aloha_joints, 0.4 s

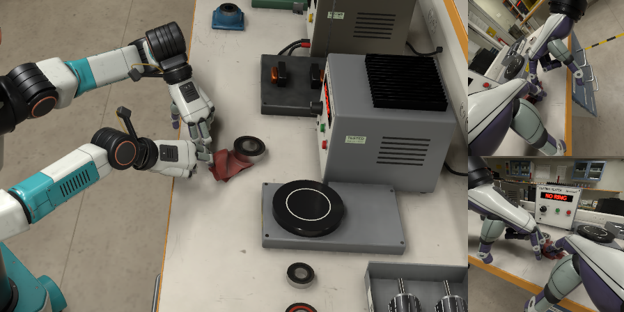R joints 117 -3 -86 89 -98 40 -118, 465 344 24, -31 47 -83, 67 72 16, 93, tips 15 -10 122, 24 104 119, 6 104 123, -9 31 78, -18 32 70. L joints -1 78 58 129 88 -98 20, 418 398 29, -4 8 -100, -99 14 5, 90, tips 15 5 122, 24 -100 120, 6 -100 123, -9 -31 78, -18 -32 70. Torso joints 135. Camera 1336 -419 1075, -51 54 -67, 69 72 5
[-0.010, 1.361, 1.006, 2.252, 1.542, -1.707, 0.350, 0.97, 0.015, 0.005, 0.122, 0.024, -0.100, 0.120, 0.006, -0.100, 0.123, -0.009, -0.031, 0.078, -0.018, -0.032, 0.070, 2.037, -0.052, -1.507, 1.545, -1.711, 0.690, -2.062, 1.00, 0.015, -0.010, 0.122, 0.024, 0.104, 0.119, 0.006, 0.104, 0.123, -0.009, 0.031, 0.078, -0.018, 0.032, 0.070, 0.135]

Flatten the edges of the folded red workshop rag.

[-0.012, 1.360, 0.999, 2.222, 1.532, -1.699, 0.320, 0.96, 0.015, 0.006, 0.122, 0.024, -0.100, 0.120, 0.006, -0.100, 0.123, -0.009, -0.031, 0.078, -0.018, -0.032, 0.071, 2.028, -0.052, -1.503, 1.519, -1.688, 0.691, -2.105, 1.00, 0.015, -0.010, 0.122, 0.023, 0.103, 0.119, 0.005, 0.105, 0.123, -0.009, 0.031, 0.078, -0.018, 0.032, 0.071, 0.135]
